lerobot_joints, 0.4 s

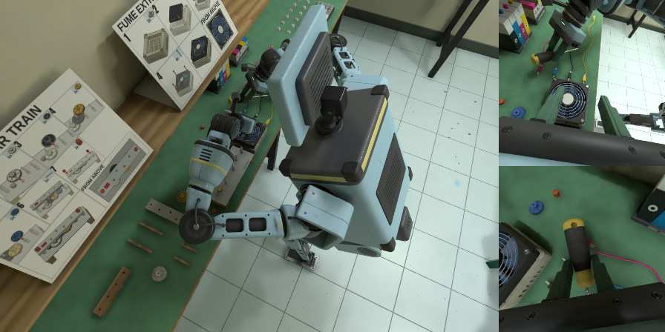R joints 108 62 -69 121 80 -64 12, 532 -207 873, 40 42 -81, 72 -70 0, 30. L joints 130 37 -74 119 109 -56 -7, 422 -18 1011, 0 -75 -67, -100 0 0, 55. Torso joints 297. Base. Camera 119 595 1892, 21 -43 -88, -90 -43 0
{"right_j1.pos": 108.2, "right_j2.pos": 62.1, "right_j3.pos": -69.2, "right_j4.pos": 120.8, "right_j5.pos": 80.1, "right_j6.pos": -64.5, "right_j7.pos": 12.3, "right_grip.pos": 28, "left_j1.pos": 129.5, "left_j2.pos": 36.8, "left_j3.pos": -74.3, "left_j4.pos": 118.8, "left_j5.pos": 108.6, "left_j6.pos": -56.3, "left_j7.pos": -6.8, "left_grip.pos": 50, "t1.pos": 297.3, "forward.pos": 0.0, "left.pos": 0.0, "turn_left.pos": 0.0}

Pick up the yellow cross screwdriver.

{"right_j1.pos": 104.8, "right_j2.pos": 72.1, "right_j3.pos": -64.3, "right_j4.pos": 123.3, "right_j5.pos": 97.6, "right_j6.pos": -57.9, "right_j7.pos": -12.0, "right_grip.pos": 0, "left_j1.pos": 129.3, "left_j2.pos": 33.2, "left_j3.pos": -74.5, "left_j4.pos": 116.2, "left_j5.pos": 107.0, "left_j6.pos": -54.8, "left_j7.pos": -5.8, "left_grip.pos": 50, "t1.pos": 297.3, "forward.pos": 0.0, "left.pos": -0.1, "turn_left.pos": 0.0}
